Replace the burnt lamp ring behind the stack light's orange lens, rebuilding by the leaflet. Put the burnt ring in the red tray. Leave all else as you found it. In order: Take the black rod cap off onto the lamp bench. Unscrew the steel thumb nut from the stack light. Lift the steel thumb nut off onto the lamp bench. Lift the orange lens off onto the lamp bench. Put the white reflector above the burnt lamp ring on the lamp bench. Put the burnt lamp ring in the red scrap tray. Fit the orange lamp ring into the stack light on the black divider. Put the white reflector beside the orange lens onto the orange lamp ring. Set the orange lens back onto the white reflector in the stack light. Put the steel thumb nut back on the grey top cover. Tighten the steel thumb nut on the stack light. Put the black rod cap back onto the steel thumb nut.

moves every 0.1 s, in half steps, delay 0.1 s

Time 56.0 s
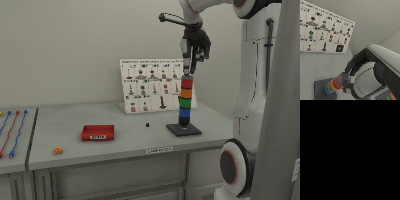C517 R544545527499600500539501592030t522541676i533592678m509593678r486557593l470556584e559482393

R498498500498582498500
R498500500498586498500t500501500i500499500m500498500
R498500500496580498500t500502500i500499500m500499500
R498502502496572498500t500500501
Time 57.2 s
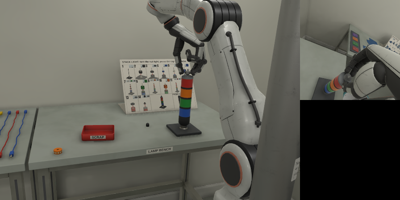C517 R543545527500600500600500504027t521542677i533590678m509590678r486557594l469556585e546496424

R500496498t500505500m500495500
Rt500501499i500501500m500499499
R502498498500482500500t500506498i500498499m500497498r500500498l501500498
R502498496500454500500t501511497i499496499m500495498r500500496l501501496
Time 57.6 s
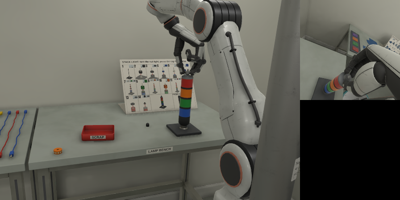C517 R543545527500600500600500504019t521546677i534588678m509586678r486557594l469556585e545496425

R502494496500436500500r500500496
R502494496502428500500t501512497i499496499m500495498r500500496l501501496
R502496496504422500500t500512496i499495498m499494497r500500496l501501497
R502496496504416500500r500500496l501501497
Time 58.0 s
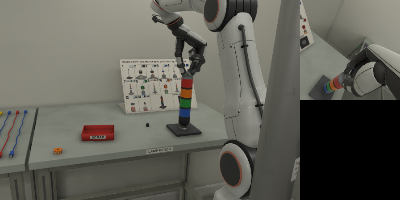C517 R543545527501600498589500546017t522548676i533587678m509585678r486557589l470557581e551488411

R502496496504418502500r500501496l500501497
R502494496504422502500m500495498r500501496l500500497
R502494496504426502500r499501496l500500497
R502494498504430502500t499511497i500494499r499501496l500501497
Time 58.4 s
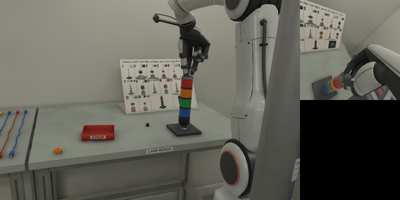C517 R543546527501600498546501589017t522549676i533587677m508585677r486558584l470558576e558483396

R502496498504438502500
R502496496504444502500
R502496498502446502500r500502498l500501499
R502496498502444502500
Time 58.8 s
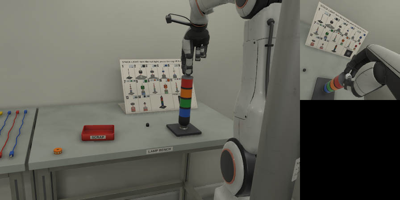C517 R544545527502600499499501600016t521549676i534587678m508586678r486559581l469559573e561482391

R502496498502444502500
R502496498502444502500
R502496498500442502500
R502496498500440502500
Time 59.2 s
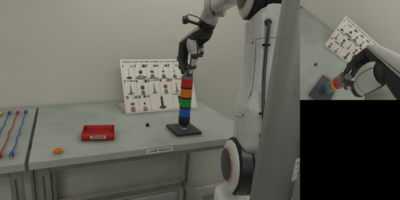C517 R544545527502600501457500591017t521549676i534587678m508586678r486560579l469560572e562482395

R502496498498436502500
R502496498498432502500
R502496500498428502500
R502496498498426502500
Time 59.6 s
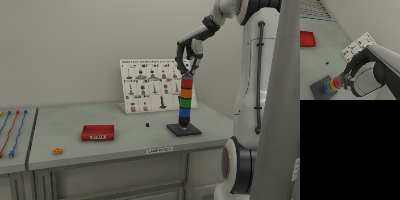C517 R544545527502600502420500560017t521549676i534587678m508586678r486560579l469560572e565486407

R502498498496426502500
R500498498496434502500t500507498i499497499m500496498
R500498498496462500500t500502500i500499500m500499500
Rt500499500i500501500m500501500
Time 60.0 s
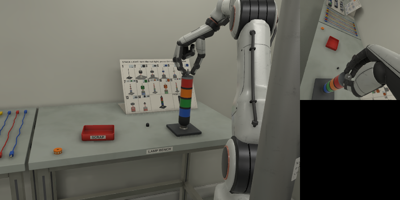C517 R544545527500600502400500509017t521548676i534587678m509586678r486560579l469560572e568495426

Rt500499500i500502500m500502500
R500498496498510500500t500498500i500502500m500502500
R500498496498540500500t500498500i500503500m500502500
R500496496500566500500t500497500m500503500
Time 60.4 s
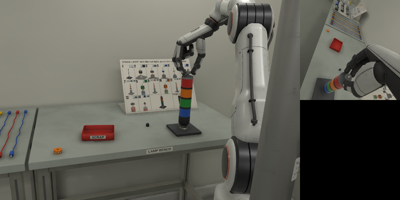C517 R544545527500600501400500507021t521546676i534589678m508588678r486560579l469560572e568496428

R500496494502576500500t500497500i500502500m500503500r500498503l500499502
R500496496504574500500t500497500r500497509l501497507
R498496496504572500500r500500507l500498504
R498496496504572500500r500499504l501498506
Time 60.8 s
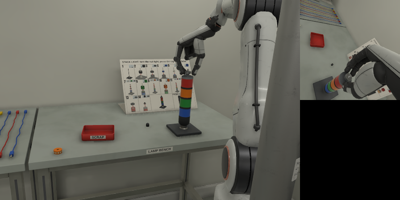C517 R544545527500600499417501556028t521543676i534591678m509592678r486558583l469558575e565487410

R498496496504566500500r500500503l501499506
R498496498504560498500t500499500
R498496498504558498500r500500503
R498496498504558498500r500500503l500499502
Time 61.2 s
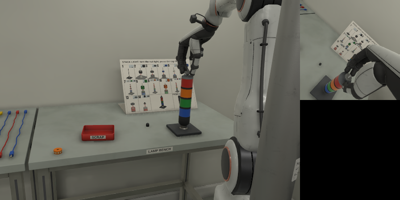C517 R544545527500600499454501589029t521542676i534592678m509592678r486558589l470556583e563483397

R498498498502558498500r500500503
R498498498502556498500r500500502
R498498498502556498500r500499502l501500500
R498498498500558498500
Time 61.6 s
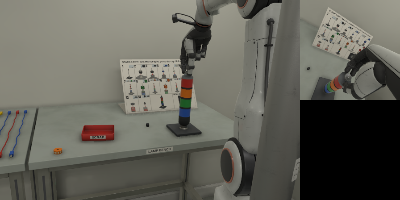C517 R544545527500600499496501600030t521541676i534592678m509592678r486558593l469555585e561482391

R498498500500564498500
R500498502500568498500
R498498500500570498500
R498498500498576498500
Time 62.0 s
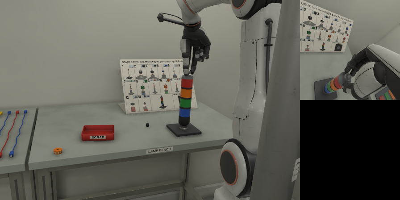C517 R544545527499600500543500590030t521541676i534592678m509592678r486557594l470555585e559482394

R498500502498580498500
R498502502498582498500m500499500
R498502500496578498500t501504499i499498499m500497499r500500499l500500499
R500500500496572498500t501500500i499500500m500499500r499500500
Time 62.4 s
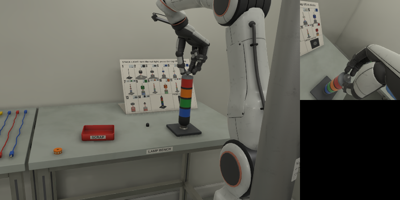C517 R543545527499600501587500550029t521541676i534592678m509592678r486557594l470555585e552486408

R500500500496568498500t501504499i499498499m500498499r500500499
R500502500496546500500t501508498i500496499m500496498r500500496l501501497
Rt501512497i500494499m500495498l501501496
Rr500500496l501501496
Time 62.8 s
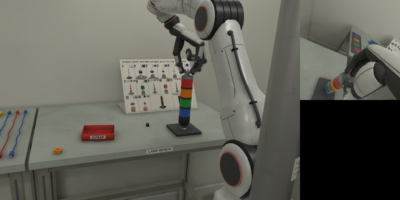C517 R543545527500600500600500506022t522546675i533589677m508588677r486557592l470555583e546495424

Rr500500496l501501496
Rt500506499r500501496
Rt500508498i499496499r500501496l500501497
Rt500509498i499495499m500497500r500501496l500501497
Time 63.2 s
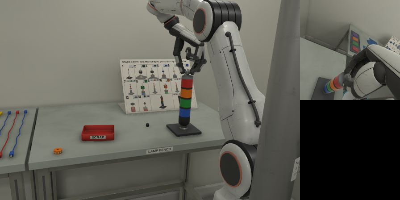C517 R543545527500600499600500505018t522548675i534588677m509586676r486557587l470557578e545496425

Rr499501496l500501497
Rm500497499r499501497l500501497
R502498498500478498500t500510498i499494499m500496499r499501497
R502500496502448498500r500502498l500501498
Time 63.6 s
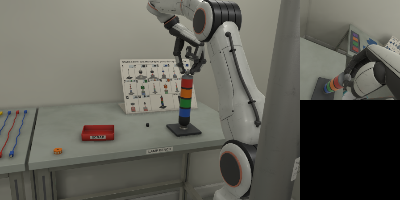C517 R543545527500600499600500505018t522548675i533587677m509586677r486558582l470558574e545496425

R502498496502434500500i499495499
R502498496502428502500
R502500496502420500500t500511497r499502499
R502500496504416500500
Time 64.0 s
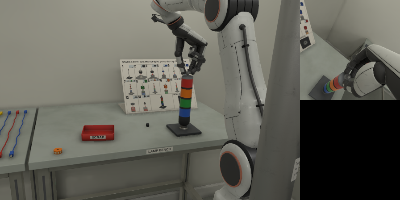C517 R543545527501600498588500548017t522547676i533586678m509585677r486560580l469559572e551488410

R502500496504420502500
R504498496504424502500
R504500496504426502500
R502500496504432502500
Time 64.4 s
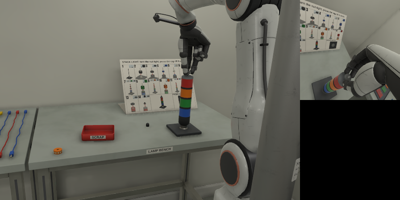C517 R543545527501600498544501590017t523548676i533587678m509585677r485561579l469560572e558483395

R502500496502440502500
R502500498502444502500
R504500498502444502500
R504500498502444502500
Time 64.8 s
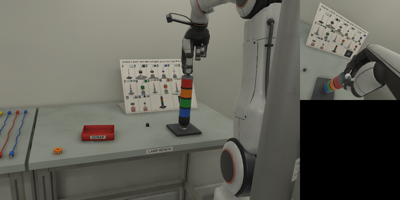C517 R544545527502600499503501600017t523548676i533587678m509586677r485561579l469560572e561482391

R502500498502444504500
R502500498500442504500
R502500498500444502500
R502500498500440502500
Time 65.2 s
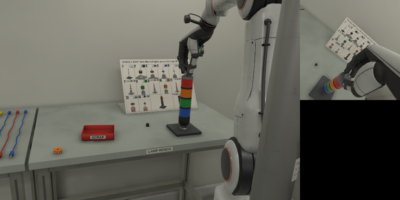C517 R544545527501600500455500589017t522549676i533587678m509586677r485561579l469560572e563483396

R502500500500434502500
R502500500498430502500
R502500500498428502500
R502502500498426502500
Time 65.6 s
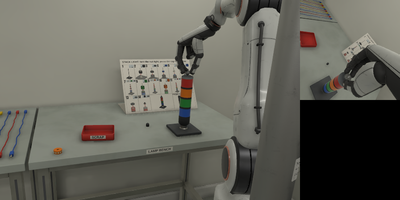C517 R544545527501600501418500558017t522549676i533587678m509586677r485561579l469560572e565486408

R502502500498424500500
R500500500496438500500
R500498498496470502500
R500496496496492502500
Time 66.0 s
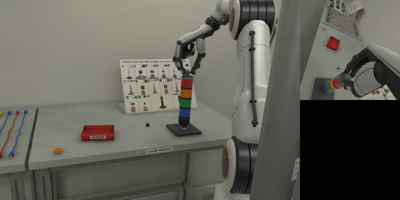C517 R544545527500600502400500508017t522549676i533587678m509586677r485561579l469560572e568495426

hold
hold
hold
hold
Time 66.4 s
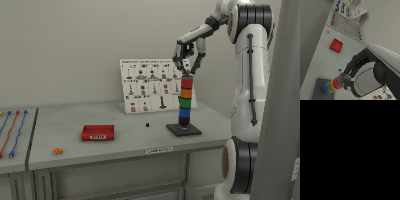C517 R544545527499600501400499505017t521549676i533587678m509587677r485561579l469560572e568497429

hold
R500480498
R498460496500504500500
R490444490500520498500t501508497
R477442483500536498500
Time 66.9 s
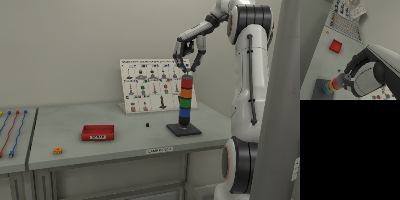C517 R544540527499600500400499506017t521549676i533587678m509586678r485561579l469560572e568497429

R461466474502544500500
R451500468502548500500
R446522465502554500500
R444532465502558500500
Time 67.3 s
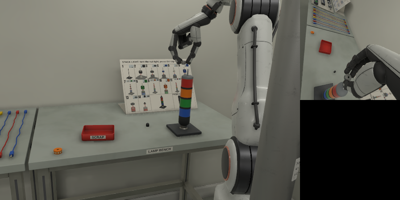C517 R537534523501600499407501536017t521548675i533587678m509586677r485561579l469560572e564489414

R442542463502558502500
R438548461504556500500
R440552461504552500500
R442554463504546500500
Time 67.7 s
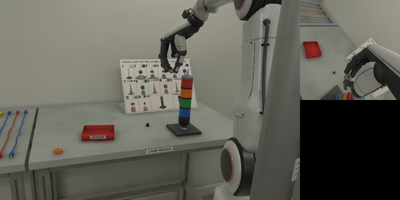C517 R524543515501600498431502572017t521548675i533587678m509586677r485561579l469560572e561482393

R446554465502542500500
R449552470502540500500t502508498i499494498m500496498
R455550474502536500500
R457550474502536500500
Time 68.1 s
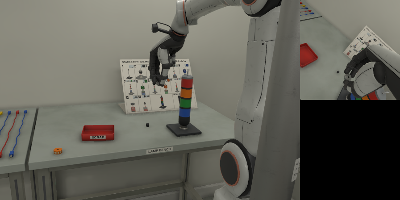C517 R513555508500600499459501591017t522548675i533587678m509586677r485561579l469560572e561481383

R461552474502536500500
R463554476500538500500
R463556478500538500500
R463564480500542498500
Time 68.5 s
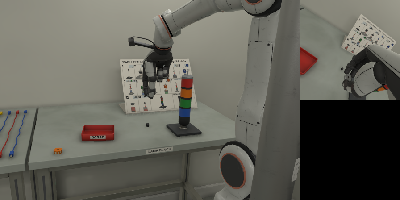C517 R504567503500600499486501599017t522548675i533586678m509586677r485561579l469560572e561481382

R465572480500544498500
R467584480500546500500
R471596481500550500500
R477602485498552500500
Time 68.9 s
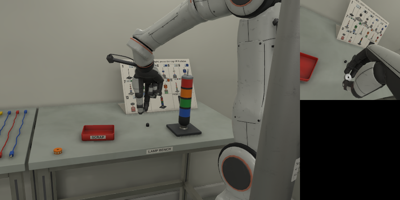C517 R496583499500600499519501598017t522548675i533586678m509586677r485561579l469560572e554482389

R484600491498550500500
R492582496500538500500
R498558498500518500500
R502534498
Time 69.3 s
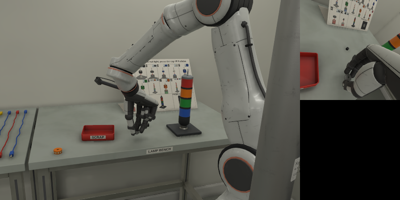C517 R492604497500600499553501585017t522548675i533586678m509586677r485561579l469560572e541487401

R502520498
R502510500t501507498i499496498m500498499
R502504500t501505499m500499500
Rt501506499
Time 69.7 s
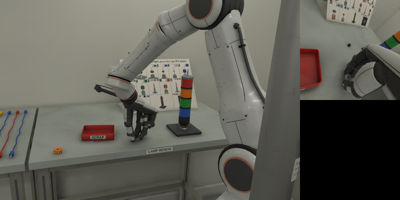C517 R492609497500600499554501584017t522547675i533586677m509586677r485561579l469560572e538488404

R502502498t501508498m500498499
Rt501509498i499495499m500497499
R502498500
hold
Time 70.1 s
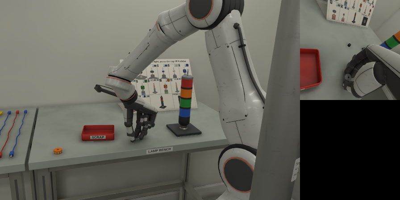C517 R492609497500600499554501584017t522548676i533587677m509586677r485561579l469560572e538488404

hold
hold
Rt501505499i500496499m500498499
Rt500501500i500499500m500499500
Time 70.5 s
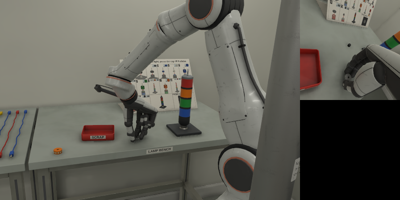C517 R492609497500600499554501584017t522548676i533587678m509586677r485561579l469560572e538488404

Rt500499500i500501500m500501500
Rt500499500i500502500m500502500
Rt500498500i500502500m500503500
Rt500498500i500503500m500503500r501500500l499500500
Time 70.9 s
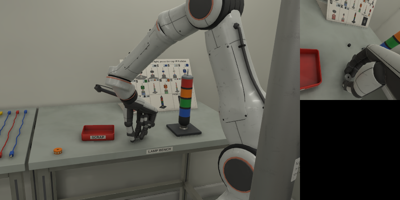C517 R492609497500600499554501584021t522546676i534588678m509588677r485561579l469560572e538488404

Rt500496500i499504500m500503500
Ri499504500
hold
Ri500502500r499500500l501500500
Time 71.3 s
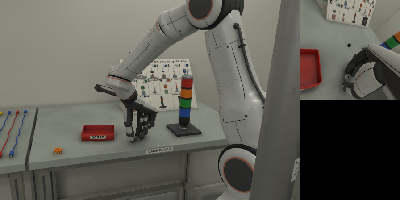C517 R492609497500600499554501584028t522542676i533592677m509591677r486561579l468560572e538488404

R502494498t501495500i501505500m500504500r499499502l502498503
R502480498t500489500i501513500m500510500r500495505l501499504
R502458498t500485500i501515500m500515500r500497508l501499506
R502428500t499488500i500510500m500512500r500499505l501499503
R506404500r500500504l502497505
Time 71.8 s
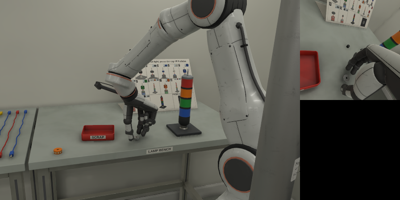C517 R492605497500600499554501584050t522532676i534605677m509602677r486557585l469558576e540487402

R512390503r500500503l501498505
R516390507r500500503l501499505
R522390511r500500503
R527392513r500500503l500500502
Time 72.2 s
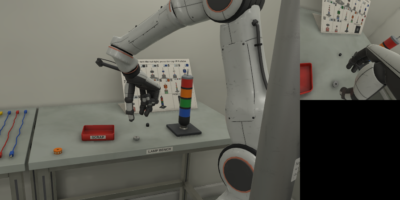C517 R494583498500600499554501584062t521525676i533608677m509608677r486557590l470555583e547484395

R535394518500500498500r500500503
R543400524
R551404528
R559412533
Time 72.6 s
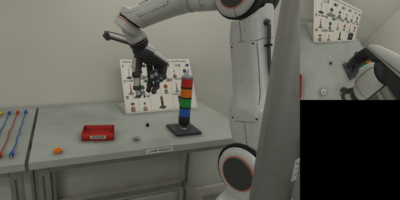C517 R501560502500600500554500584062t521525676i533608677m509608677r486557594l470555585e552482391

R566420537
R572426541
R580434544
R584444546
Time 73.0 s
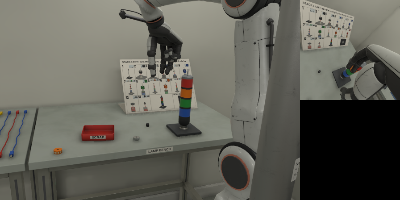C517 R515542510500600499554501584062t521525676i533608677m509608677r486557594l470555585e555482391

R588452550
R588464550
R584488548
R570512539504500498500
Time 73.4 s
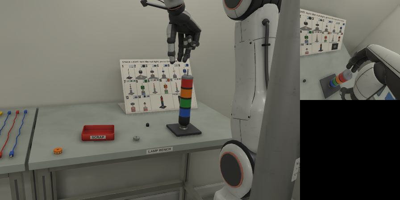C517 R533531521500600498554502584062t521525676i533608677m509608677r486557594l470555585e556483395

R541530522
R514532507
R502518500
hold
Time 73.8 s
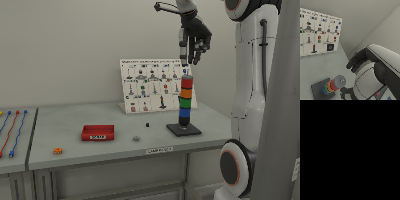C517 R543535527500600499553501585062t521525676i533609677m509608677r486557594l470555585e557483397

hold
hold
hold
R500518498
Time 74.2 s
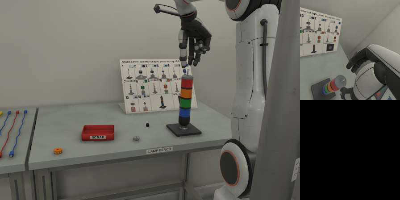C517 R543537527500600500554500584062t521525676i533609677m509608677r486557594l470555585e557483397

R500538498
R500566498
R500584498
R500590498
